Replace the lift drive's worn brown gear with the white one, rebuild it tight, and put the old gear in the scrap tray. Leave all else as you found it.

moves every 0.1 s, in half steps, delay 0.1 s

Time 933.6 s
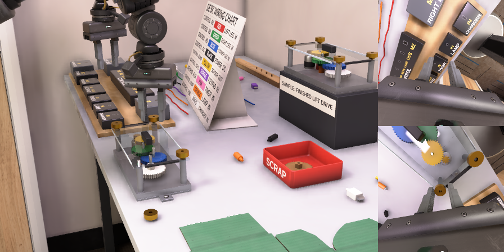C520 R478597532500600500400500501032e476493480 L441581601500600500421500439035e410491650

R500500500500390500500e494490504
R500500500500390500500e500500500
R500500500500390500500
R502500500500390500500
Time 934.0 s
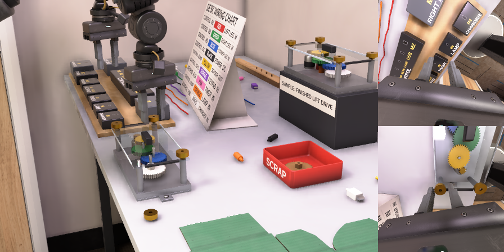C520 R478597532500600500422500437032e475492481 L441581601500600500421500439035e409491650

R500500500500392500500e502502498
R500498500500404500500e504504496
R500498500500426500500
R500500500500458500500
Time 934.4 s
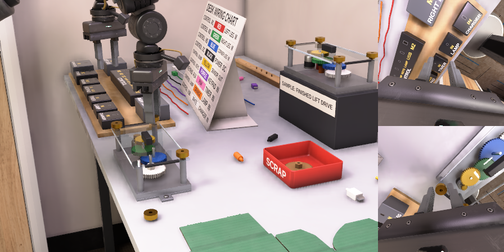C520 R478597532500600500488500401032e475491481 L441581601500600500421500439035e410491650

R500500500500482500500
hold
R500500500500500500496
hold
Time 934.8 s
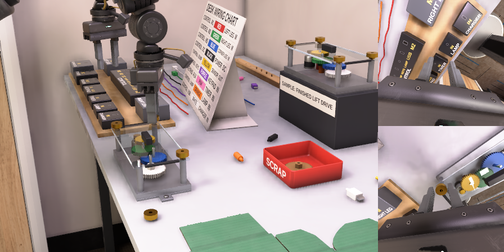C520 R478597532500600500496500400032e475491481 L441581601500600500421500439035e410491650

hold
R500498500500500500496
hold
R500500502500500500496
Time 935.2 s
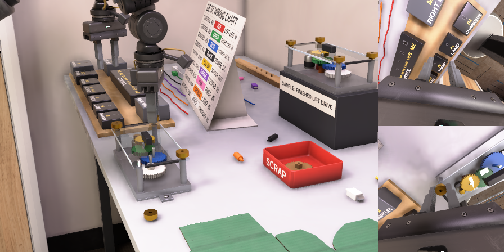C520 R478597532500600500496500400024e475491481 L441581601500600500421500439035e410491650

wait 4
R498500500500522500500
R498500500500548500500
R498500502500576500500
R498500502500596500500
